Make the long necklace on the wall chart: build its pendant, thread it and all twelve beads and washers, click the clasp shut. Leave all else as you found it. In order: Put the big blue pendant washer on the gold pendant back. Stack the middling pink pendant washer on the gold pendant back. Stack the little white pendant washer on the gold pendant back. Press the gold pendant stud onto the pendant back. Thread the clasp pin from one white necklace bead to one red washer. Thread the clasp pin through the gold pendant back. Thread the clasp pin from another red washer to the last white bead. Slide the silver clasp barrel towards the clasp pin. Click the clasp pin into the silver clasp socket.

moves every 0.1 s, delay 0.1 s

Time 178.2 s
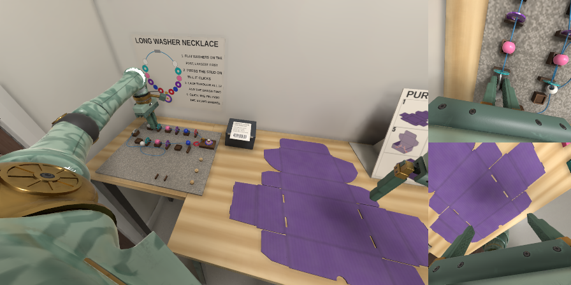C542 R592572285500600499579500438110e620521219 L431609405509600497477500403014e412560336 E538542

hold
hold
hold
hold
hold
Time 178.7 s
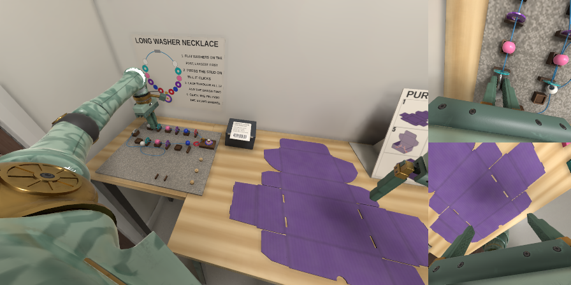C542 R592572285500600499579500438110e620521219 L432609405509600498477500403014e413560336 E538542

hold
hold
hold
L503500499502500507500
L506501499503500513500
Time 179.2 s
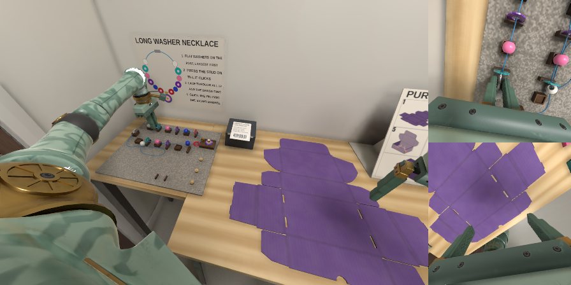C542 R592572285500600499579500438110e620521219 L432609405509600498477500403014e413560336 E538542

L505502499502500510500
L502503499
L499503499
hold
hold
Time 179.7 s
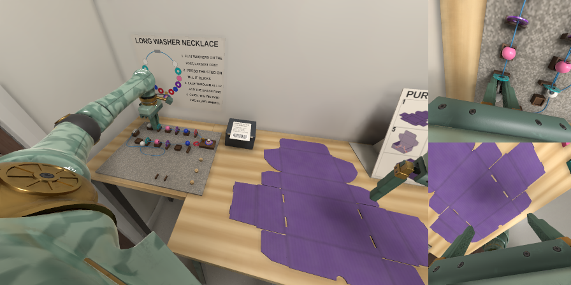C542 R592572286500600500579500438110e620521219 L433609405497600501477500403013e413561336 E538542

L499502499500500500487
hold
hold
hold
L499502501500500499500
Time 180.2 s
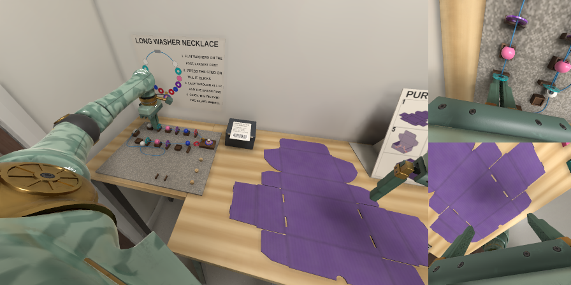C542 R592572286500600500579500438110e620521219 L433609405497600501477500403005e413561336 E538542

L494500502498500493500
L490497503497501487500
L491498502498500489500
L495500500499500495516
hold
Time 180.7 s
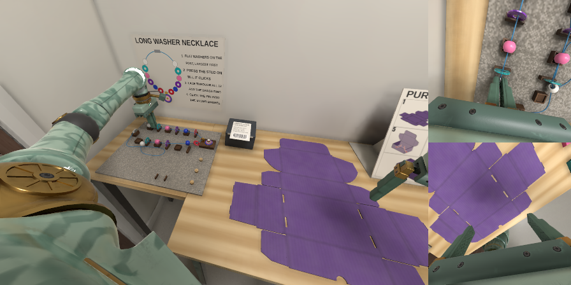C542 R592571285500600499579500438110e620521219 L431609406510599498477500403005e413560336 E538542

hold
hold
hold
hold
hold
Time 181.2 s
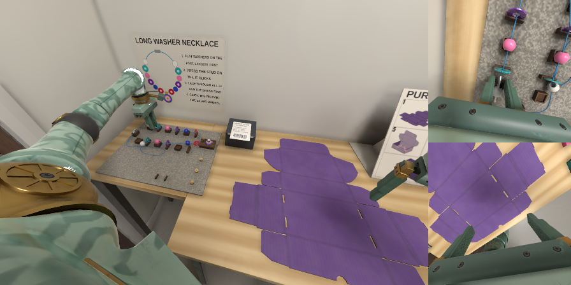C542 R592571285500600499579500438110e620521219 L430609406510599497477500403021e413560336 E538542

hold
hold
L507500499501500502492
L512501497501500504500
L509500497
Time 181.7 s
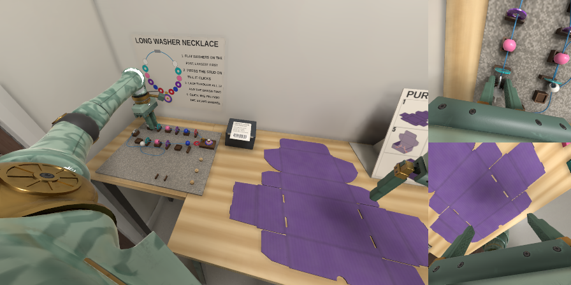C542 R592571285500600499579500438110e620521219 L431609406509600498477500403013e413560336 E538542

L503499499
hold
hold
hold
L500500499500500500488
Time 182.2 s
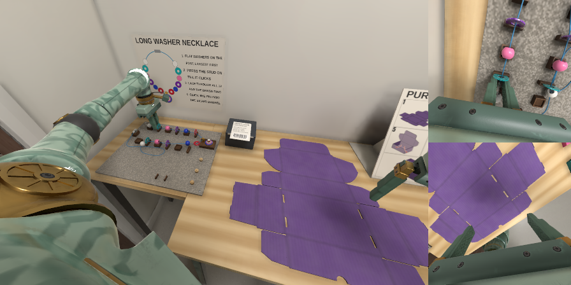C542 R592572285500600499579500438110e620521219 L434609405507600498477500403013e413561336 E538542

hold
hold
L500499500
L496498501500500497500
L490496502498500492500
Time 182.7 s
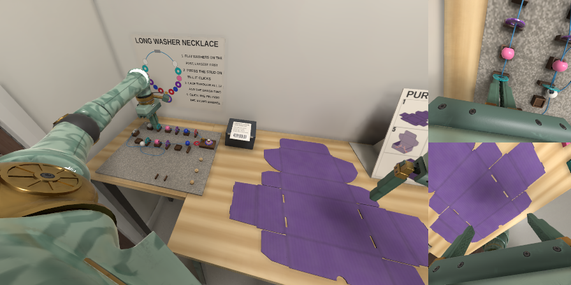C542 R592572285500600499579500438110e620521219 L434609405507600498477500403005e413560336 E538542

L488495502498500490500
L493497501498500492500
L498499500499500496527
hold
hold
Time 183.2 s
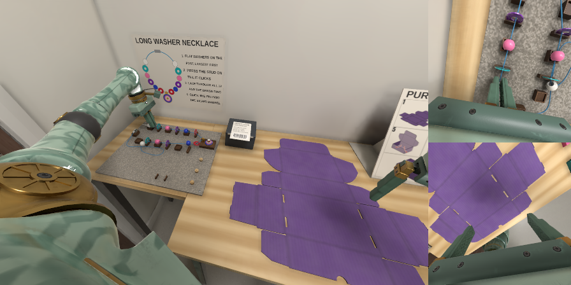C542 R592572285500600499579500438110e620521219 L430608406520598495477500403025e414560337 E538542

L500500499500500500500
hold
L500499500
hold
hold
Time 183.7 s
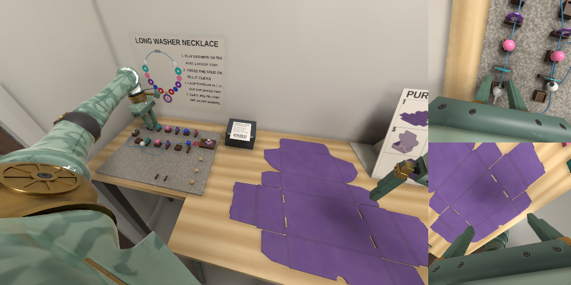C542 R592572285500600499579500438110e620521219 L430608406520598495477500403032e414559337 E538542

hold
L488501502502500507500
L477503504503500513500
L475503505503500514500
L480502504503499512500
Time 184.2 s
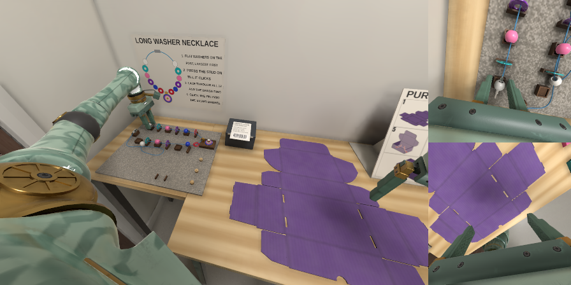C542 R592572285500600499579500438110e620521219 L424609407508600497477499403032e413559337 E538542

L488501502
L495499500501500503500
L499499500
hold
hold
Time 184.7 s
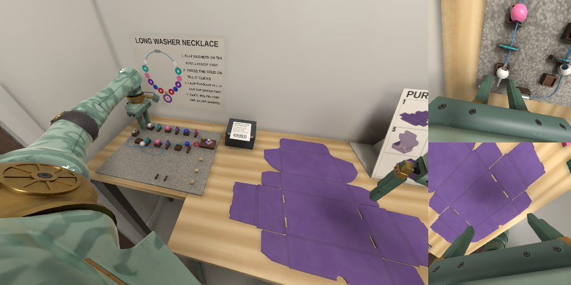C542 R592572285500600499579500438110e620521219 L420609408499600500477500403032e413559336 E538542

L500499500500500499469
hold
hold
hold
hold
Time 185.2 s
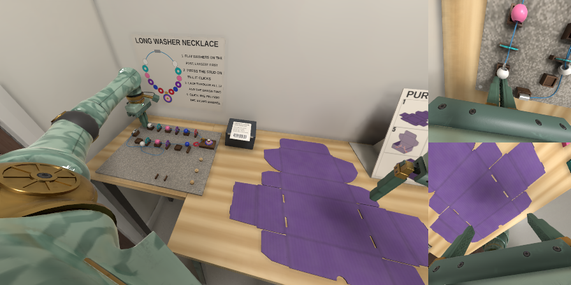C542 R592572285500600499579500438110e620521219 L420609408500600500477500403004e413559336 E538542

hold
L496497500502500508500
L491496501503500514500
L488496501502498511500
L487498501501496504500
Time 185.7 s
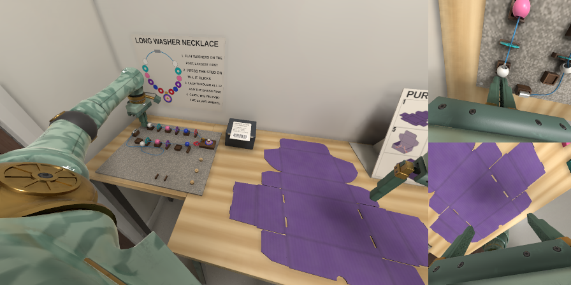C542 R592572285500600499579500438110e620521219 L418608409488599502477500403004e412558336 E538542

L486500501501494501500
L487500500500490500500
L490499499500480498500
L494500497501471497500
L496500496501466497500
